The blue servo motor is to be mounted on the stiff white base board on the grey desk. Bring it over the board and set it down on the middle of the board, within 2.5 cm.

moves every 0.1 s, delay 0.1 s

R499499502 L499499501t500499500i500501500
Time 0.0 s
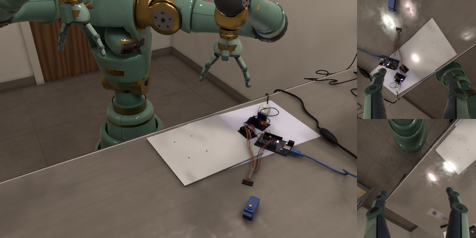C534 R447565413500600500596500473083t500451596i500549597e395549435 L523580407500600500404500527083t500550596i500451597e554565454

L502502494499501500500t500490500i500512500
L507507482498503501500t500488500
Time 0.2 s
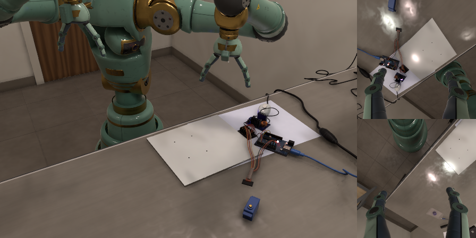C534 R447565413500600500596500473083t500451596i500549597e395549435 L523581407500600500404500527083t500549596i500451597e554565454

L512513469497505502500t500489500i500511500
L515518460496506502500t500492499i500510499
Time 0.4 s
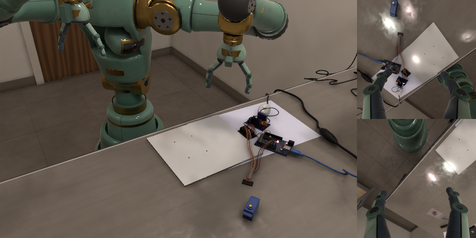C534 R447565413500600500596500473083t500451596i500549597e395549435 L525583401498600498405499530068t500540597i500461597e554563454

L516521456495506502500t500494500i500511500
L516524455495507501500t500495500
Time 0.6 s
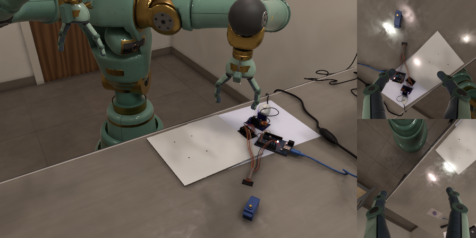C534 R447565413500600500596500473083t500451596i500549597e395549435 L527586394497600496406498533061t500536597i500464597e553558452

L516527456495507501500t500495500
L514530458495507502500t500494500i500503500
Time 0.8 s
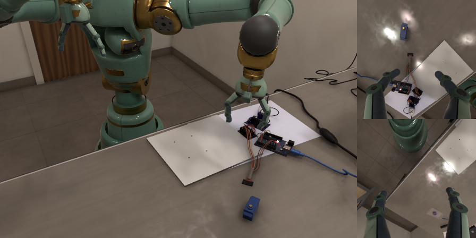C534 R447565413500600500596500473083t500451596i500549597e395549435 L532593382496600493408499539050t500532597i500472597e550551448

L511532464495507502500t500499500i500509499
L508532472495506501500t500487498i500526492
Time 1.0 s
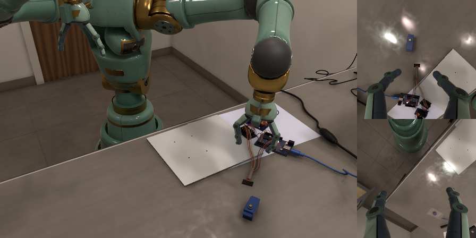C534 R447565413500600500596500473083t500451596i500549597e395549435 L534598375494599490409499542046t500530596i500473597e546548442

L504528481496504501500t500499500i500499500
L501522490497503501500t500495499i500501500
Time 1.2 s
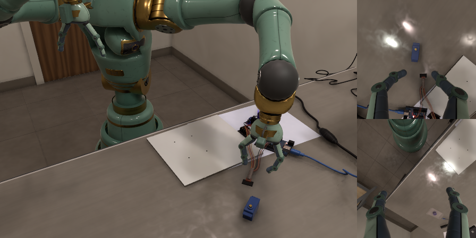C534 R447565413500600500596500473083t500451596i500549597e395549435 L537607367492599487412500547027t500524596i500486594e542549436

L499514497t500504501i500486503
L499505501499501500500
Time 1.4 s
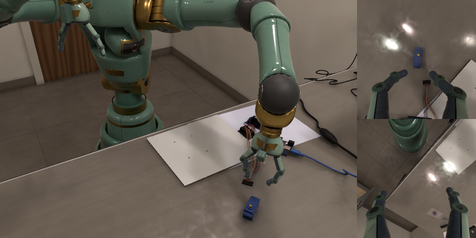C534 R447565413500600500596500473083t500451596i500549597e395549435 L537611365492599485413500549032t500524596i500481596e540551433

hold
Lt500501500
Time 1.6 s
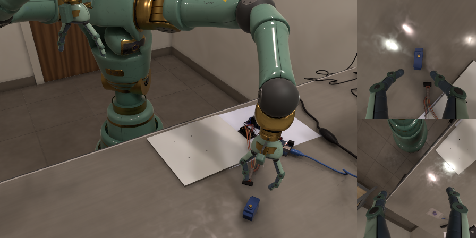C534 R447565413500600500596500473083t500451596i500549597e395549435 L537612365491598485413500550039t500526597i500476597e540552432

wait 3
L499497503
L499497504
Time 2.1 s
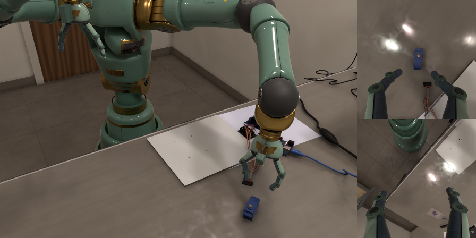C534 R447565413500600500596500473083t500451596i500549597e395549435 L537612365491598485413500549042t500526597i500474597e540552433

hold
hold
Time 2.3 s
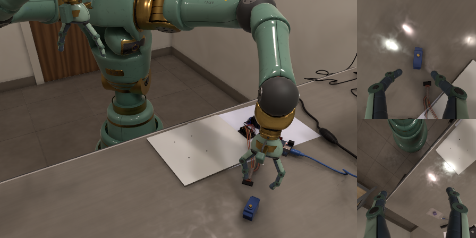C534 R447565413500600500596500473083t500451596i500549597e395549435 L537612365491598485413500549042t500527597i500474597e540552433

hold
L497507500
